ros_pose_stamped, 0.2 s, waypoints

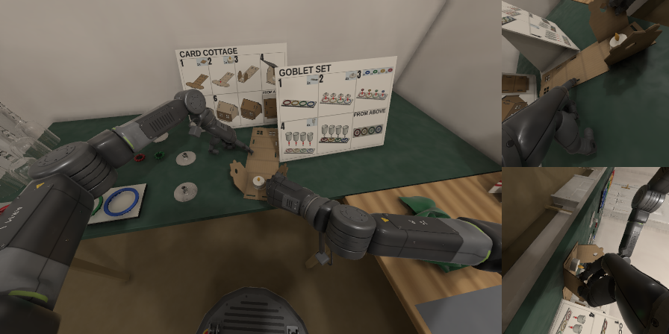R 453 -61 58, 88 -3 -47, 4 100 1, 0, tips 16 38 123, 25 53 126, 4 48 122, -10 40 62, -21 40 56. L 620 132 0, -3 14 -99, -18 97 15, 62, tips 16 -18 107, 28 -145 95, 6 -43 74, -10 -40 66, -22 -39 60. Base. Head 3 40. Camera 163 4 474, 64 4 -77, 5 -100 -1
right_pose: {position: {x: 0.4529, y: -0.0606, z: 0.0577}, orientation: {x: 0.017, y: 0.857, z: -0.007, w: 0.516}}
right_gripper: {position: 0.0000}
right_thumb: {thumb_x: 0.0164, thumb_y: 0.0383, thumb_z: 0.1233}
right_index: {index_x: 0.0246, index_y: 0.0532, index_z: 0.1257}
right_middle: {middle_x: 0.0037, middle_y: 0.0477, middle_z: 0.1216}
right_ring: {ring_x: -0.0097, ring_y: 0.0404, ring_z: 0.0615}
right_little: {little_x: -0.0207, little_y: 0.0397, little_z: 0.0555}
left_pose: {position: {x: 0.6195, y: 0.1317, z: 0.0005}, orientation: {x: 0.093, y: -0.993, z: -0.073, w: 0.008}}
left_gripper: {position: 0.0617}
left_thumb: {thumb_x: 0.0158, thumb_y: -0.0175, thumb_z: 0.1067}
left_index: {index_x: 0.0282, index_y: -0.1451, index_z: 0.0951}
left_middle: {middle_x: 0.0062, middle_y: -0.0434, middle_z: 0.0741}
left_ring: {ring_x: -0.0099, ring_y: -0.0404, ring_z: 0.0659}
left_little: {little_x: -0.0216, little_y: -0.0393, little_z: 0.0599}
base: {forward: 0.0000, left: 0.0000, turn_left: 0.000}
head: {pan: 0.053, tilt: 0.699}

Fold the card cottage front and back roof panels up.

right_pose: {position: {x: 0.4526, y: -0.0612, z: 0.0563}, orientation: {x: 0.017, y: 0.857, z: -0.009, w: 0.514}}
right_thumb: {thumb_x: 0.0191, thumb_y: 0.0649, thumb_z: 0.1114}
right_index: {index_x: 0.0196, index_y: 0.0347, index_z: 0.1178}
right_middle: {middle_x: 0.0047, middle_y: 0.0407, middle_z: 0.1186}
right_ring: {ring_x: -0.0097, ring_y: 0.0404, ring_z: 0.0585}
right_little: {little_x: -0.0199, little_y: 0.0389, little_z: 0.0542}
left_pose: {position: {x: 0.6197, y: 0.1320, z: -0.0006}, orientation: {x: 0.093, y: -0.993, z: -0.077, w: 0.008}}
left_gripper: {position: 0.0619}
left_thumb: {thumb_x: 0.0157, thumb_y: -0.0171, thumb_z: 0.1065}
left_index: {index_x: 0.0252, index_y: -0.1461, index_z: 0.0931}
left_middle: {middle_x: 0.0062, middle_y: -0.0434, middle_z: 0.0742}
left_ring: {ring_x: -0.0100, ring_y: -0.0404, ring_z: 0.0660}
left_little: {little_x: -0.0214, little_y: -0.0393, little_z: 0.0599}
base: {forward: -0.0001, left: 0.0001, turn_left: 0.000}
